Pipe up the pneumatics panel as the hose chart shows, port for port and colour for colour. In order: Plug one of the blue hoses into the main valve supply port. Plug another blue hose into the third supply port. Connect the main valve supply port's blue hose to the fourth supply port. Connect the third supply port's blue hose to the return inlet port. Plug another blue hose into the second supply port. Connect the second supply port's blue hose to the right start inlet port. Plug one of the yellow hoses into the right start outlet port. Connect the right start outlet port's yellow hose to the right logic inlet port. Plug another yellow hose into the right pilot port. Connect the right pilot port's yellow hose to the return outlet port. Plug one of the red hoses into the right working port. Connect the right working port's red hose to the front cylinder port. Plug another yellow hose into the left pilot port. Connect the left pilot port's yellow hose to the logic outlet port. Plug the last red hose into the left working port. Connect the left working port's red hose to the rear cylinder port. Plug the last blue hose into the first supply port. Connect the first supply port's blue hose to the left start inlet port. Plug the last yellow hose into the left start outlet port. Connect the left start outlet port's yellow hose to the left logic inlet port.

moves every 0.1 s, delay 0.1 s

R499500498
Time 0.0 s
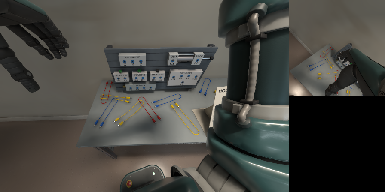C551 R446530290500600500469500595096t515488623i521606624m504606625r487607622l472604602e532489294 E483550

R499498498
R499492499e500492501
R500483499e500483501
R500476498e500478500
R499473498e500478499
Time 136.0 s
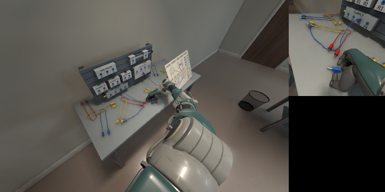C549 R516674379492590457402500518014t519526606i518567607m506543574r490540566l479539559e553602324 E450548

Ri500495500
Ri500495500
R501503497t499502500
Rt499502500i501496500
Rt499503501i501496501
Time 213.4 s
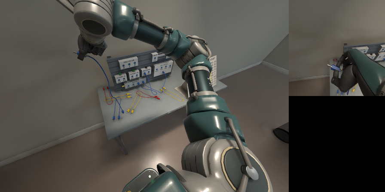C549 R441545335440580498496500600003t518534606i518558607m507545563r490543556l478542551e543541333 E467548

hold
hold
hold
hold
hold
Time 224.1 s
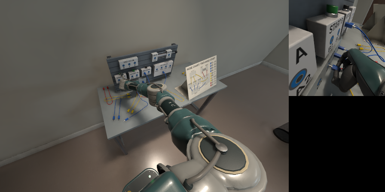C549 R477658415486589543587490549003t517534606i519558608m507545563r490543556l478542551e515588326 E467548

R497498503t502512493i502487493
R496497503t503514492i503486492
Rt504515491i503485491
Rt504517491i503483490
Rt505517491
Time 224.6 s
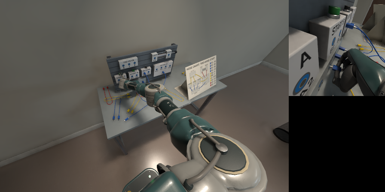C549 R476658416486589543587490548002t516535605i519558607m507545563r490543556l478542551e513589326 E467548

hold
hold
R497496499
R497495497
R497495498
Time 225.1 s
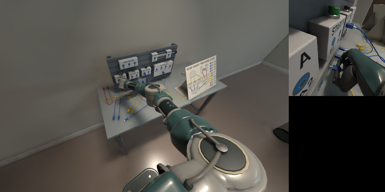C549 R476658416486589543587490548001t516535605i519558608m507545563r490543556l478542551e513588326 E467548

R496496500
R495496502
R495496503
R496496502
hold
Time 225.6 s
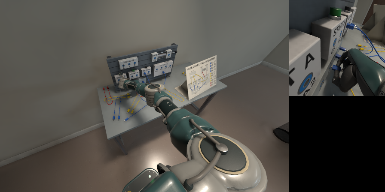C549 R476658417486589543587490548002t516535606i519558608m507545563r490543556l478542551e512588325 E467548

hold
R497496499t503509495i502491495
R498496497t501500500i500499500
R499497496t500499500i500501500
R501497494t499498500i499501500
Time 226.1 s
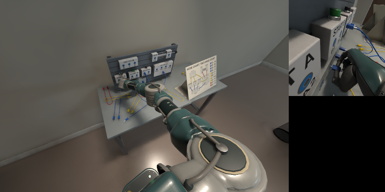C549 R476657416486589543587490548003t517534606i519559608m507545563r490543556l478542551e514588326 E467548

R505499489500503500500t499497500i499501499
R508500484500505500500t500497500i500502499
R507500487500504500500t500497500i500503499
Rt500499500i500503500m500499503r500499502l500499502
Rm500499506r500499504l500499503
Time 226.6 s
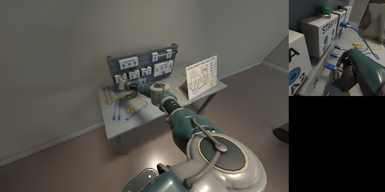C549 R478657412488589544589490544009t516530606i518562607m507545563r490543556l478542551e520589327 E467548

Rt501501500r501497505l501498506
Rm500500506r500499506l500499504
Rt501500500m500500505r500500504l500500503
Rt500505500i500495500m500500505r500500505l501499504
Rt500505500r500500503l501499503
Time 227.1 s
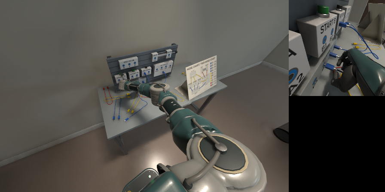C549 R478657411488589544589490544008t517530606i518563608m507544571r490540563l478540557e520589326 E467548

Ri500495500
Ri500495500
Rt500501500i500495500
Rt500501500i500495500
Rt500502500i500495500
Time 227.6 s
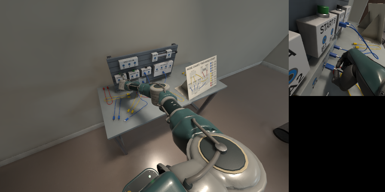C549 R478657411488589544589490544000t517536606i519555608m507544574r490540566l479539559e520589326 E467548

Rt500503500i501495499
Rt500504500i500499500
R499499499t501504498i501496497
Rt501504497i501495497m500500498r500500498l500500499
Ri501494497l500500498
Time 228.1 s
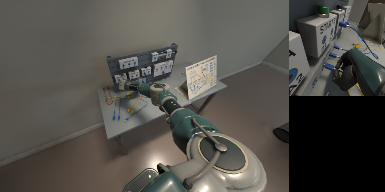C549 R478657412488589544589490544000t517537607i519553608m507544574r490540566l479539559e519589326 E467548

Rt501505497i501494497m500500497r500500497
Ri501494497l500501498
Rt501507497i501493496m500500498r500501498
R499498499l501501498
R498497501t501508496m500500498r500501498
R497497503i502492495
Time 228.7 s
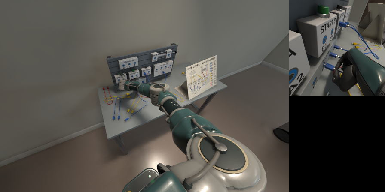C549 R478657412488589544589490544000t517537607i519552608m507544570r490541562l478540556e519589326 E467548

R495497505t502509495i502491494l500500499
R493497506
R492497507t503510495i502490494m499500499r500500499
R492497508t504511495i503489493
R491496508
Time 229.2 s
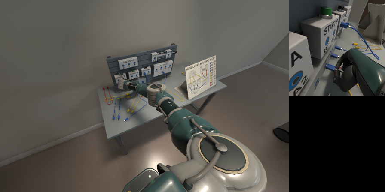C549 R477657414489589543590490543000t515537606i519552608m506544568r490541561l479540555e513589326 E467548

R493497505t504512494i503488492m500500498r500501499l500500499
hold
Rt504513493i503487491r500501499
hold
Rt504514492i503485490m500500499r500500499l500501499
hold
R494497502t505515492m500500499r499500499
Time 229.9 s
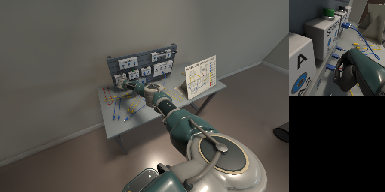C549 R476657415489589543590490543000t515537606i519553608m506544566r490542559l478541553e511589326 E467548

R498499499t505516491i504484489m500500499r499500499
R501500496e510497504
R501500495t505517490i504483488r500501499l501500499
R500499494
Rt504518489i504482487m500501499r500501499
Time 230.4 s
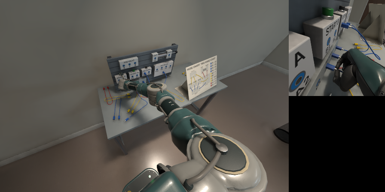C549 R478657413488589544589490544000t515538606i519553608m506544565r490542558l478541553e516588326 E467548

Rt504518488i504481486r500500499l500500499
hold
hold
Rt504517489i504483487
Rt502507495i501495494m500498503r500499502l500500502
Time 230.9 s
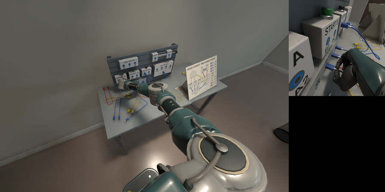C549 R478657413488589544589490544000t516538607i519552609m506545564r490543557l478541551e518588326 E467548

Rt502495500i499509498m500497506r500498507l500499503
Rt501490500i498515499m500499505r500499505l501498507
Rt500487501i498516500m500500504
Rt500492501i499508501r500500502
Rt500498500m500500505r500500502l500500502
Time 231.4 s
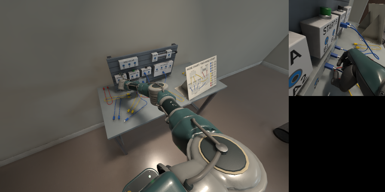C549 R478657412488589544589490544010t517529606i518565607m506543570r490541562l479539558e518588326 E467548

Rr500500502
Ri500499500r500500502
hold
R501495497r500499501
R503489494r500499501
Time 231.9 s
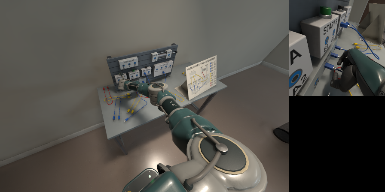C549 R478657412488589544589490544013t518527606i517567608m506543574r490541565l478539560e518588327 E467548

R504482490
R506477487
R505480488
R503489493
hold
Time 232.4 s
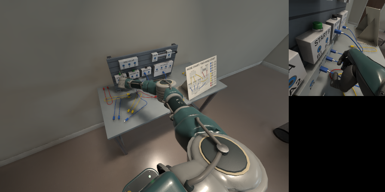C549 R480649408488589544589490544013t518527606i517567608m506543574r490540566l478539560e528584329 E467548

hold
hold
hold
R500499499
R499499499e497506498
Re498515495
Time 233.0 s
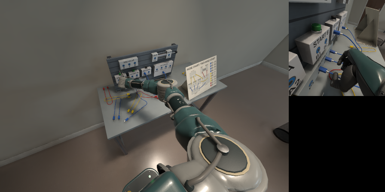C549 R480648408488589544589490544013t518527606i517567608m506543574r490540566l478539560e528584329 E467548

Re499520492
Re498520491
Re496519490
Re495519490
Re494519490
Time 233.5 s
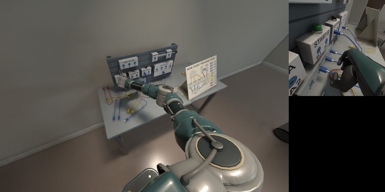C549 R480648408488589543589491544013t518527606i517567608m506543574r490540566l478539560e527595324 E467548

Re493519489
Re492517489
Re490516488
R500499499e489516488
Re488515488
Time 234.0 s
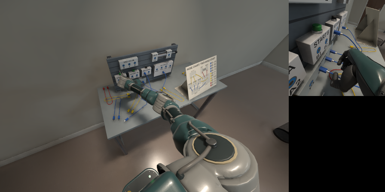C549 R480648408488589543589491544013t518527606i517567608m506543574r490540566l478539560e524604318 E467548

R500500499
hold
hold
hold
R506496486500496501500t500499500i500501500
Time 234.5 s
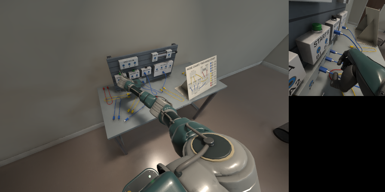C549 R480648408488589543589490544013t518527606i517567608m506543574r490540566l478539560e522606317 E467548

R510493473500490501500
R510495468499484501500
R504499469499479501500
R498503468499473500500
R495505467499469500500
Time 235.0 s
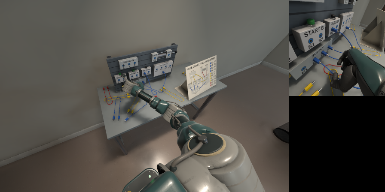C549 R482647393474590536571492570014t517527606i517568608m506543575r490540566l478539560e545614311 E467548

R493506466499466501500
R492507465499464501500
R492507465499463501500
R491507465498462500500e541479497
R490507465498462500500e535474502
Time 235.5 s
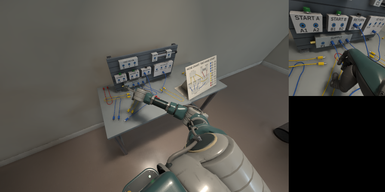C549 R478651377459590514522494597014t517527606i517568608m506543575r490540566l478539560e564612306 E467548

R490507466498462500500
R490508465498462500500
R491507465498463500500
R491507467499465500500
R491507470499467500500
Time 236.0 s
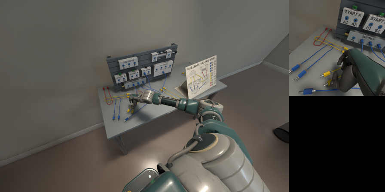C549 R473656357461591483456498590014t517527606i517568608m506543575r490540566l478539560e576599308 E467548

R492507473499470500500
R493508478499474500500
R495512484499479500500
R496515489499485500500
R498511494499492500500
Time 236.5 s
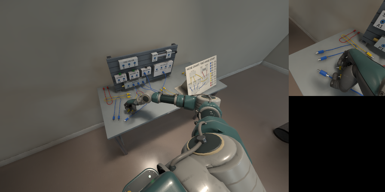C549 R470662345475590465419500558014t517527606i517568608m506543575r490540566l478539560e573596313 E467548

hold
hold
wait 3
R499500499
R499501499
hold
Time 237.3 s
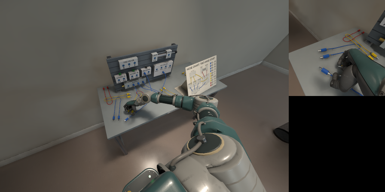C549 R470663345476590464417500556014t517527606i517568608m506543575r490540566l478539560e572597313 E467548

hold
R500499499
R499500497
R494507489
R488515480
R487521480
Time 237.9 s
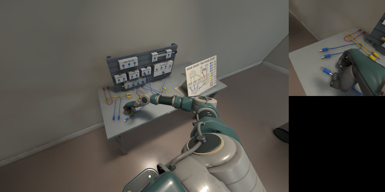C549 R468667341476590464417500556014t517527606i517568608m506543575r490540566l478539560e571599313 E467548

R491522484e492509498
R495520491
R498515497
R500509499
R501503499
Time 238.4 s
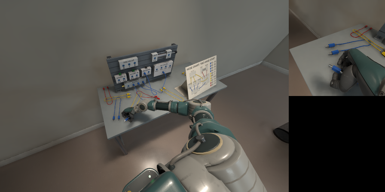C549 R465675337475590464417500556014t518527606i517567607m506543575r490540566l478539560e568602312 E467548

hold
Rt498499501
Rt499502501i500498501
Rt499505501i500496501
hold
R501503498500500499500t499504500i500495500
Ri501495500
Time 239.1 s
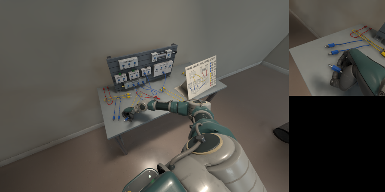C549 R465675338476590464417500557008t519530607i518564608m506543575r490540566l479539560e568602312 E467548

Rt499502500
Rt499502500i501496500
Rt499503500i500496500
Rt499501499i500498499m500500499
Rt499505497i500495497m500500497r500500497l500500498
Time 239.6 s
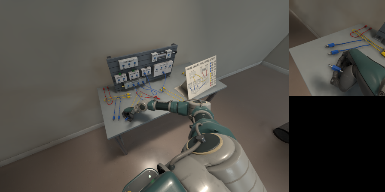C549 R465675338476590464418500557005t519532606i519560608m506543575r490540566l479539560e568602312 E467548

Rt500509495i501492495l501500497
Rt500510496i502490496m500500497r500500497
Rm500500497r500500497l501501497
Rm500500497r500500497
Rm500500497r500500497l500500498
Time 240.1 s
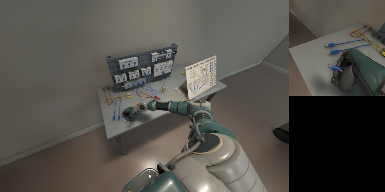C549 R465676338476590464418500557002t519534605i520558607m506543569r490540561l479540555e568602312 E467548

Rt500509496m500500497r500500497l500500498
hold
Rt500511494i501489494m500500497r500501498l500501498
Rt501517491i502483490l500501498
R500502498t501518490m500501498r500501498
Rt502519490i504482490m500501498r500501499l500501499
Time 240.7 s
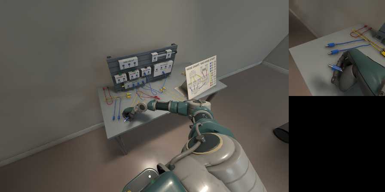C549 R465676338476590464418500557001t519534605i519558606m506544565r490541558l478541552e568602312 E467548

Rr500501499l500501499
hold
hold
R502491494500503500500t501517491i503485492m500501499r499501499
R505480492500507499500t501515492i503486493
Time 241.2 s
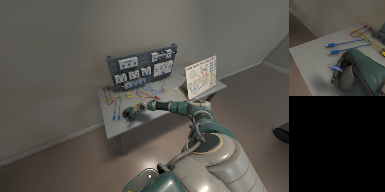C549 R465675337476590464418501558002t518534606i519557607m506545563r490542556l478542551e569602312 E467548

R508472497499513499500t501513493i502488494
R510470504499519499500t502512493i502489494r500501499
R512470512499526500500
R513471519499531500500t502512494
R515472525499535500500
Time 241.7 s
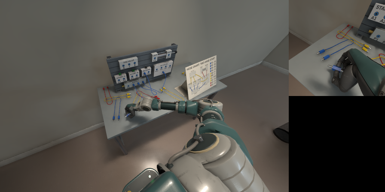C549 R470661340466590473441502581002t517534606i518558607m506545562r490543556l478542551e577598309 E467548

R516471529499537500500t502511494i502490495
R517471530499539500500
R517471530498539500500
R516471530499539500500
R516471530499539500500
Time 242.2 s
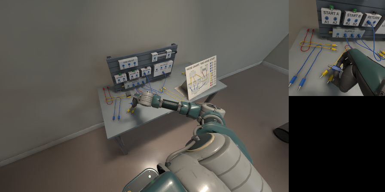C549 R479644359455589502513504599003t517534606i519557607m506545562r490543556l478542551e576604305 E467548

R515471529499540501500e471511511
R515472530499539501500
R513474531499537500500
R510477532499535500500
R503483536499530501500
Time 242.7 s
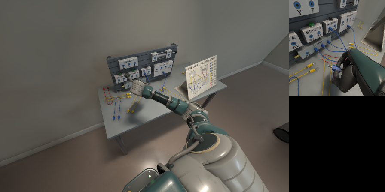C549 R487630377464589530573506569003t517534606i519557607m506545562r490543556l478542551e559608311 E467548

R496491541499525501500
R488501545499517500500e454490519
R482508546500510500500e456487517
R481511541500505500500e461487513
R482511534500502500500
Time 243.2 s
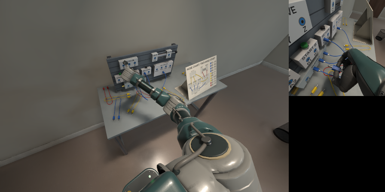C549 R482631400473589538589508545003t517534606i519557607m506545562r490543556l478542551e536604319 E467548

R485509526501501500500
R488507519
R493503510500500500500
hold
Rt502509495i502492497
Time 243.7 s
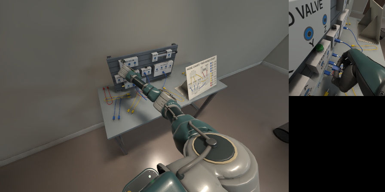C549 R478634410474589538590508544003t517534606i519557607m506545562r490543556l478542551e527600321 E467548

Rt502506497i501496499
Rt501505497
hold
hold
hold
